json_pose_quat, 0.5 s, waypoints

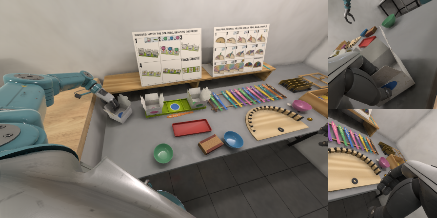R 605 -407 969, 15 -7 -99, 97 -19 16, 37, tips 15 21 124, 22 73 125, 4 73 125. L 386 531 844, 2 -14 -99, -17 98 -15, 0, tips 15 -40 123, 21 -51 125, 4 -54 125. Base. Head 29 49. Camera 138 38 1358, 58 32 -75, 48 -88 0
{"right": {"position": [0.605, -0.407, 0.969], "rotation": [0.076, 0.769, 0.634, 0.037], "gripper": 0.037, "thumb": [0.015, 0.021, 0.124], "index": [0.022, 0.073, 0.125], "middle": [0.004, 0.073, 0.125]}, "left": {"position": [0.386, 0.531, 0.844], "rotation": [0.004, -0.085, 0.994, -0.073], "gripper": 0.000, "thumb": [0.015, -0.040, 0.123], "index": [0.021, -0.051, 0.125], "middle": [0.004, -0.054, 0.125]}, "base": [0.000, 0.000, 0.000], "head": [0.504, 0.847]}

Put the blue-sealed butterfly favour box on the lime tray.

{"right": {"index": [0.022, 0.072, 0.125]}, "left": {"position": [0.391, 0.520, 1.011], "rotation": [0.037, -0.307, 0.949, -0.066], "thumb": [0.017, -0.054, 0.118], "index": [0.020, -0.042, 0.121], "middle": [0.004, -0.051, 0.123]}, "head": [0.502, 0.846]}
